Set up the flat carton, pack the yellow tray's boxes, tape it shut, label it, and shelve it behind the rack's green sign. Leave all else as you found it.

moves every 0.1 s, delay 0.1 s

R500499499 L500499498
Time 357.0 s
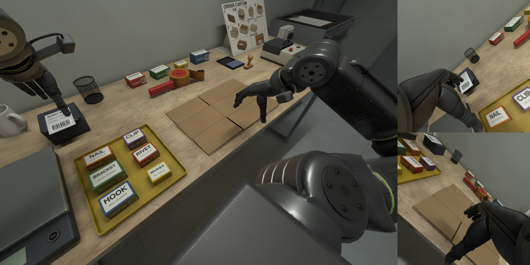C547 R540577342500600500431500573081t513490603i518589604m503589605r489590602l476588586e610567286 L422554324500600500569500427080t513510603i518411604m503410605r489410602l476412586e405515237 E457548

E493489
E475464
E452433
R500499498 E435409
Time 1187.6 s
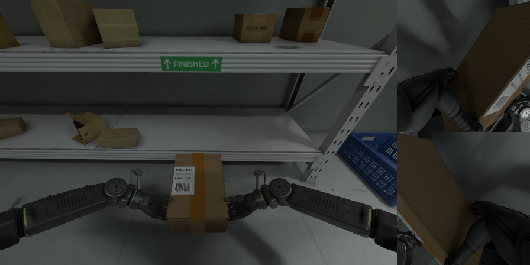C536 R521630320403487479483597518081t512483600i517600596m502597602r489594600l476590584e614583272 L482629320597487480483403482080t513514600i517397593m503400600r489403598l476406581e389582272 E500537

R496470500t500526505i500494503m501481503l500501500e498473502 L503470500e501472502
R496470500e498473502 L503470500e501473502
R497470499e498474502 L503470500t501477505m500515504r500509503e501473502
R497471499e498474502 L503471499e501474501
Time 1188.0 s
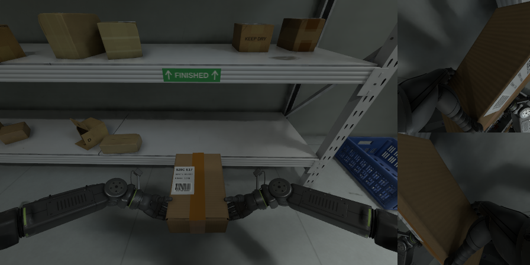C536 R521630320403487479483597518081t512483600i517600596m502597602r489594600l476590584e614583272 L482629320597487481483403482080t513514600i517397593m503400600r489403598l476406581e389581272 E500537

R497469499e498473502 L503470499e501473501
R496469499e498473502 L503470499e501472501
R496469499e498472502 L503469500e501472502
R496472499e497474502 L503472500t500477505m501515503e502473502
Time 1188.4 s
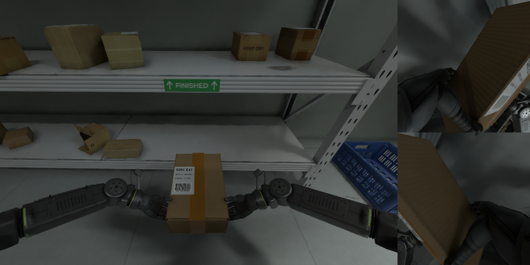C536 R521630320403487479483597518081t513484600i517600596m502597602r489594600l476590584e614583272 L482629320597487481483403482080t513514600i517397593m503400600r489403598l476406581e389582272 E500537

R496477500e496477503 L503477500e503476502
R497484500 L504484499
Rt499525505i501494503m502480504r502490503l499501499
hold
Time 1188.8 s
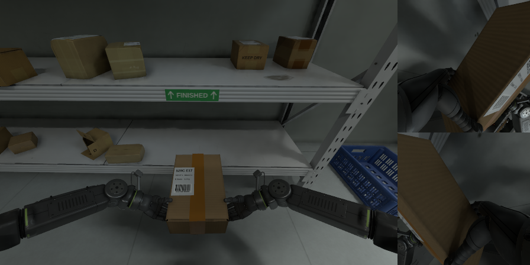C536 R521631321403487479483597518081t512484600i517600596m502597602r489594600l476590584e614585272 L482631320597487480483403482080t513514600i517397593m503400600r489403598l476406581e389583272 E500537

L503496500
hold
R496497499 L503497500
Lt500478505r501509504
hold
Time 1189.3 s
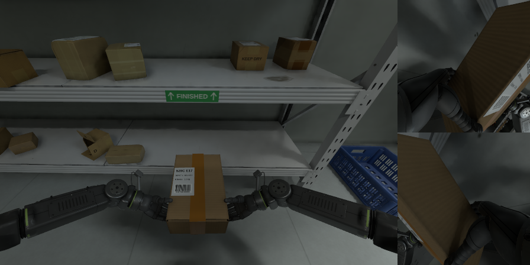C536 R521631320403487479484597518081t512483600i517600596m503596603r489594600l476589585e614585272 L482631320597487480484403482080t512515600i517397593m503400600r489403598l476406581e389583272 E500537

R496495499 L503495500
R496491499e498495502 L503492500e501495502
R496487499e498491502 L503488500e501490502
R496483499i501496502m501481503r501491503l498501499e497486502 L503484499e502486501
R496480499e497483502 L503480499e502482501
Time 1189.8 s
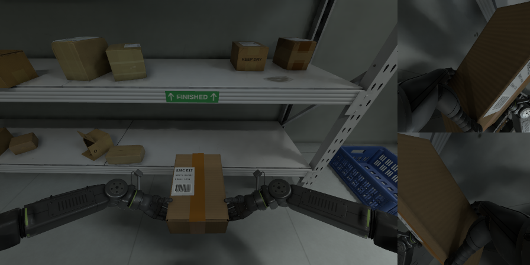C536 R521631320403488479484597518081t512483600i517600596m503596603r489594600l476589585e614584272 L482631320597487480484403482080t512515600i517397593m503401600r489403598l476406581e389582272 E500537

R496475499e498479502 L503476499e501479501
R496471500t500525505i500496502r500492502l499501499e498476502 L503472500e501475502
R496467500e499473502 L503468500e500472502
R496464500e499471502 L503464500e500470501
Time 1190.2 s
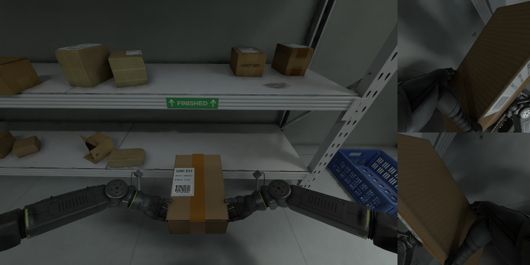C536 R521631320403488479484597518081t512483600i517600596m503596603r489594600l476589585e614584272 L482631320597487480484403482080t512515600i517397593m503401600r489403598l476406581e389582272 E500537

R496464499t501525505r501491503e499470502 L503463500e500470501
R496465499e499471502 L503465499e500470501
R496468499e499472502 L504468499e501472502
R497469499e498474502 L504470499e501473502
